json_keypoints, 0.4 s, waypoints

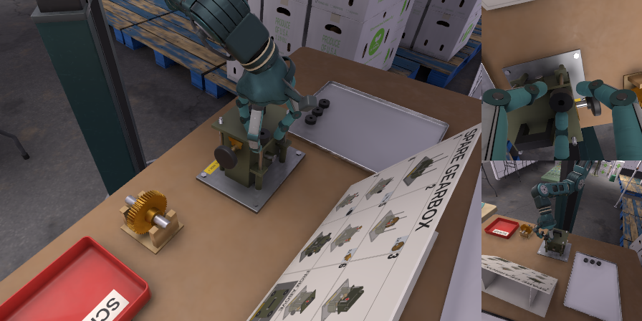R 256 -432 164, 0 0 -100, -100 1 0, 46, tips 0 -31 152, 27 15 153, -27 16 153. Base. Camera 120 -893 571, 14 69 -70, 98 -19 1
{"arm": {"points": [255.7, -431.8, 284.4, 288.5, -431.9, 164.4, 223.0, -431.6, 164.4], "thumb": [0.0, -31.0, 152.3], "index": [26.8, 15.5, 152.6], "middle": [-27.1, 15.6, 152.8]}, "base": [0.0, 0.0, 0.000]}

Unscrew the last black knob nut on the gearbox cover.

{"arm": {"points": [255.5, -431.7, 283.8, 279.8, -431.7, 163.8, 231.2, -431.6, 163.8], "thumb": [0.0, -26.7, 152.3], "index": [21.9, 12.4, 151.7], "middle": [-20.8, 12.3, 151.8]}, "base": [0.2, 0.0, 0.000]}
